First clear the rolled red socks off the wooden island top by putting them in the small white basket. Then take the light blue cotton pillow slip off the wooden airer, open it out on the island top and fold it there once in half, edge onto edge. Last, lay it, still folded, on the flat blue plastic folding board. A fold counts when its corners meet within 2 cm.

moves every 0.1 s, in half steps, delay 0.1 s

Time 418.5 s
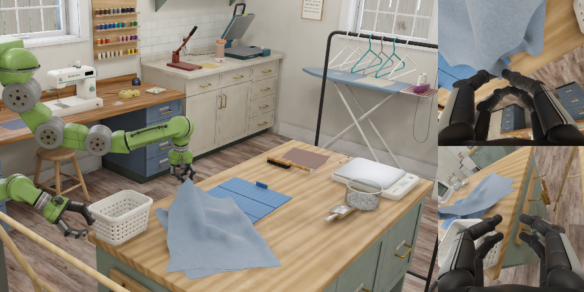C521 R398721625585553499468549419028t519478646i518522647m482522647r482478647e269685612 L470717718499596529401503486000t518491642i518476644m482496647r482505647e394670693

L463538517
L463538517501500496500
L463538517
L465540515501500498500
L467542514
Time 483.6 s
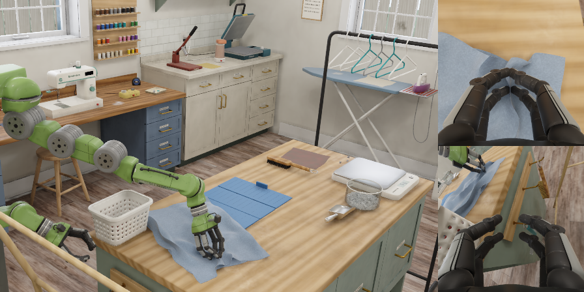C521 R398746625585553499468549419028t519478646i518522647m482522647r482478647e269710612 L506748630535586464429500429000t518501646i518493648m482492647r482507648e411676669

hold
L494498502
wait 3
L494494502e492516502
L491490505e485536505
L488488508e483542507
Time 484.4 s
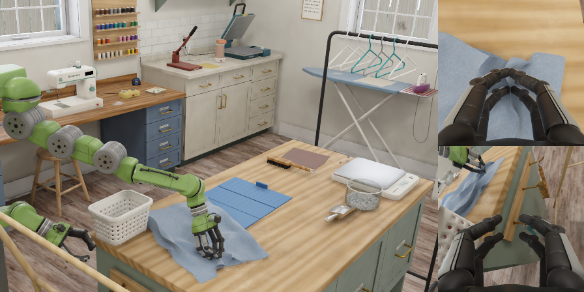C521 R398746625585553499468549419028t519478646i518522647m482522647r482478647e269710612 L506748630535586464429500429000t518501646i518493648m482492647r482507648e409679670

L488484510e483536507
L486486510
L486488510
L486490510
L485492513
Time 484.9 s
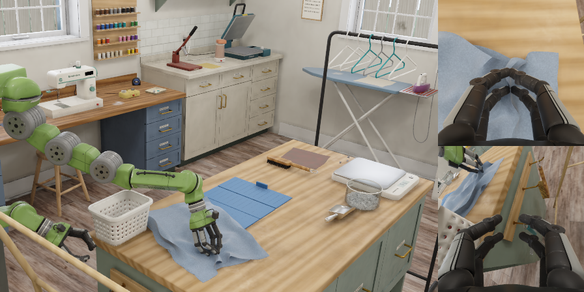C521 R398746625585553499468549419028t519478646i518522647m482522647r482478647e269710612 L504745633535586464429500429000t518501646i518493648m482492647r482507648e406688671

L486494515
L486496515
L485496513
L485496513
L487496512
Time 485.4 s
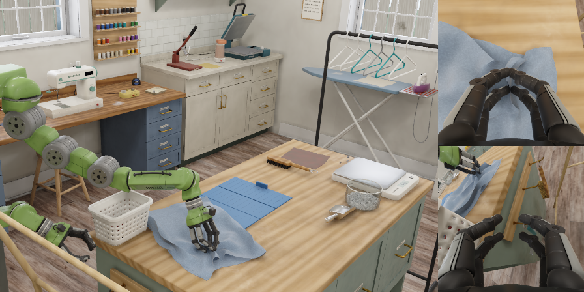C521 R398746625585553499468549419028t519478646i518522647m482522647r482478647e269710612 L501744636535586464429500429000t518501646i518493648m482492647r482507648e402693673

L490496509
L492496507
hold
hold
hold
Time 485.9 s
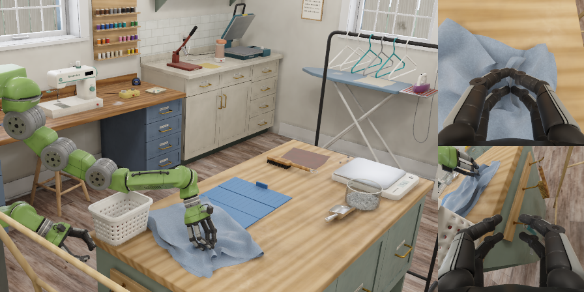C521 R398746625585553499468549419028t519478646i518522647m482522647r482478647e269710612 L500744638535586464429500429000t518501646i518493648m482492647r482507648e401695674

hold
L496504501
L496510501
L497514503
L499512502
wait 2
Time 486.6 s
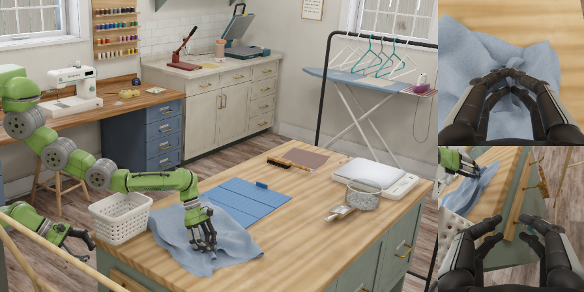C521 R398746625585553499468549419028t519478646i518522647m482522647r482478647e269710612 L500747639535587464429500429000t518501646i518493648m482492647r482507648e401695675

hold
Lt500469477i500546463m500545465r500454462
Lt500482487i500532477m500531479r500468477
Lt500507497i500504494m500504495r500497494
Lt500520500i500484499m500484500r500517499
Lt500522501i500481500m500481500r500520499
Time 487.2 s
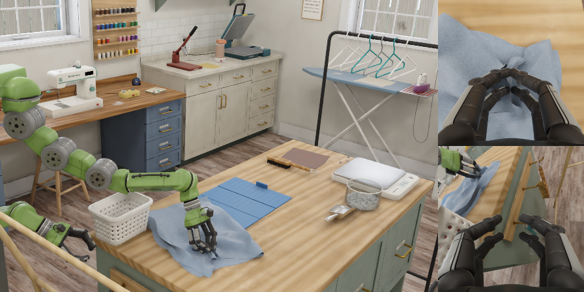C521 R398746625585553499468549419028t519478646i518522647m482522647r482478647e269710612 L500747639535587464429500429000t518509645i518493644m482491645r482509645e401695675

Lt500517502m500479502r500521501
Lm500491501r500510501
Lr500502500
Lm500501500
Lr500498500
Lm500501500
hold
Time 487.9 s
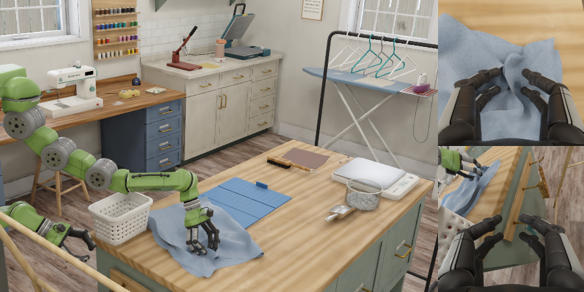C521 R398746625585553499468549419028t519478646i518522647m482522647r482478647e269710612 L500747639535586464429500429035t518526647i518475646m482474647r482526646e401695675

hold
L496488499t500504500i500496500m500497500r500504500
L496476499t500509500i500491500m500491500r500509500
L498464499t500512500i500488500m500488500r500512500
L496458499
L487456500502500501500
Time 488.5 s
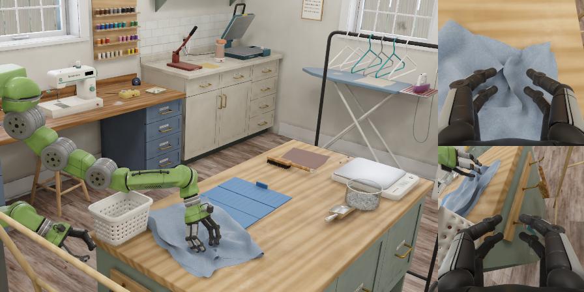C521 R398746625585553499468549419028t519478646i518522647m482522647r482478647e269710612 L500741638535586464429500429056t518537647i518464646m482464647r482536647e402694674

L475456501506500505500
L458460498509500508500
L445464497510500512500
L436466496512500513500
L437466498513500515500
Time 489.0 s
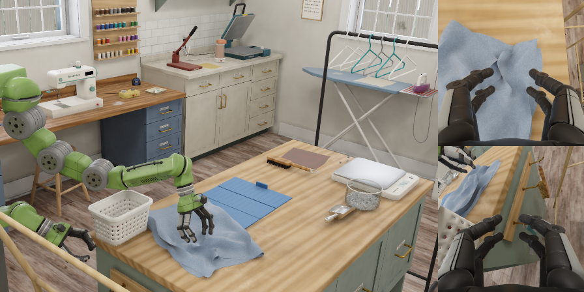C521 R398746625585553499468549419028t519478646i518522647m482522647r482478647e269710612 L489732639530591471429500429060t518538647i518462646m482462647r482538646e398695673

L434466496513500517500
L436466496513502515500
L445472497512502513500
L458478498509500510500
L477488499506500507500
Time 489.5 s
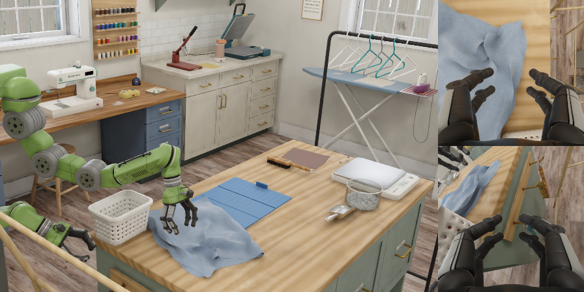C521 R398746625585553499468549419028t519478646i518522647m482522647r482478647e269710612 L475725638520596480429500429060t518538647i518462646m482462647r482538646e394694670

hold
hold
L496498501
hold
L499504498501500502500t500495500i500505500m500505500r500495500
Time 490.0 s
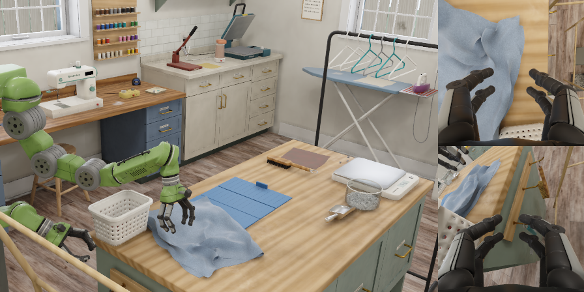C521 R398746625585553499468549419028t519478646i518522647m482522647r482478647e269710612 L474724639519596481429500430060t518538647i518462646m482462647r482538646e394693669

L506518492504500505500t500491499i500513498m500513498r500487498
L515534487509502508500t500498500i500502500m500502500r500498500
L522546483511502509500t500495499i500506499m500507499r500494499
L524552483511502509500t500501501i500497501m500497501r500503501
L522550483511502509500i500498501
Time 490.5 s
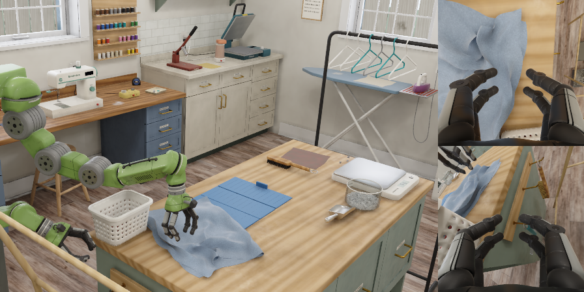C521 R398746625585553499468549419028t519478646i518522647m482522647r482478647e269710612 L479734636511599488428499430045t518531646i518470646m482470646r482530646e400688666

L517544489508500506500
L508534493505500503500t500501500m500498500
L501528498r500501500
L498524499
L496526499
